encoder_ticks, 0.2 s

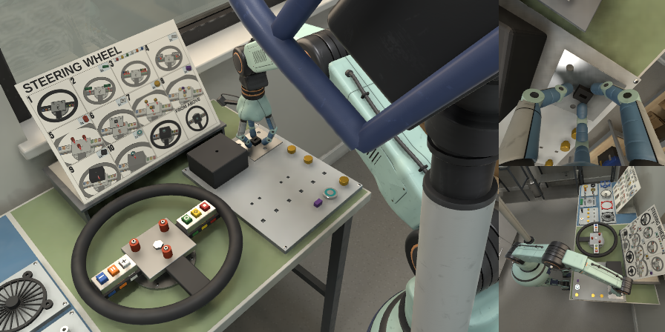R joints 21 51 62 4 58 72, 582 -232 19, 0 0 -100, -9 -100 0, 33, tips 0 -24 147, 21 12 147, -22 13 146. Torso joints 255. Base. Camera -84 494 823, 51 -53 -68, -75 -66 -5
2287,2632,2756,2093,2711,2867,33,0,-24,147,21,12,147,-22,13,146,255,0,0,2048

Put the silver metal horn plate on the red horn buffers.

2287,2632,2756,2093,2711,2867,24,0,-19,147,17,9,147,-18,10,146,255,0,0,2048
